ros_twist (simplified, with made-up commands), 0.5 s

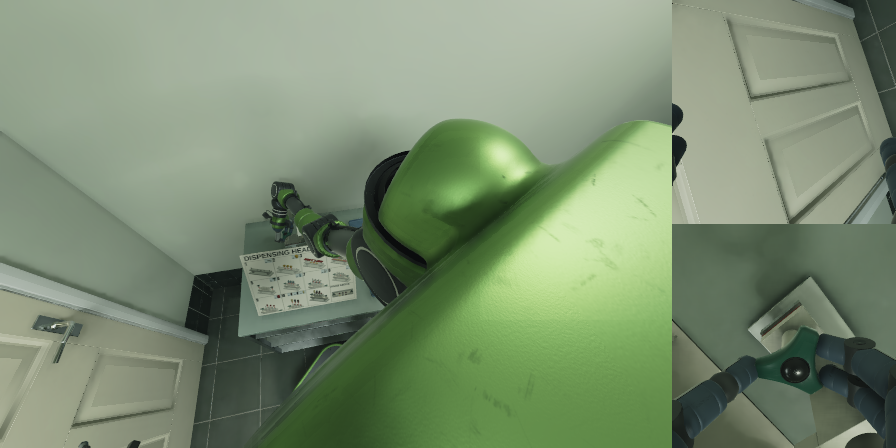R 598 -346 119, 0 0 -100, 31 -95 0, 37, tips 0 -25 145, 12 28 146, -12 31 146. L 427 421 184, 68 18 -71, -68 -18 -71, 126, tips 0 75 145, 12 -74 147, -12 -74 147. Base. Head -52 55. Camera 79 -58 994, 35 -45 -82, -79 -61 0

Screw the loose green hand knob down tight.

right_twist: {linear: {x: 0.002, y: -0.001, z: 0.000}, angular: {x: 0.00, y: 0.01, z: -0.70}}
right_gripper: {position: 0.022}
right_thumb: {thumb_x: 0.000, thumb_y: 0.000, thumb_z: 0.000}
right_index: {index_x: 0.000, index_y: 0.000, index_z: 0.000}
right_middle: {middle_x: 0.000, middle_y: 0.000, middle_z: 0.000}
left_twist: {linear: {x: 0.000, y: 0.000, z: 0.000}, angular: {x: 0.00, y: 0.00, z: 0.00}}
left_gripper: {position: 0.126}
left_thumb: {thumb_x: 0.000, thumb_y: 0.000, thumb_z: 0.000}
left_index: {index_x: 0.000, index_y: 0.000, index_z: 0.000}
left_middle: {middle_x: 0.000, middle_y: 0.000, middle_z: 0.000}
cmd_vel: {linear: {x: 0.000, y: 0.000}, angular: {z: 0.000}}
head: {pan: 0.00, tilt: 0.00}
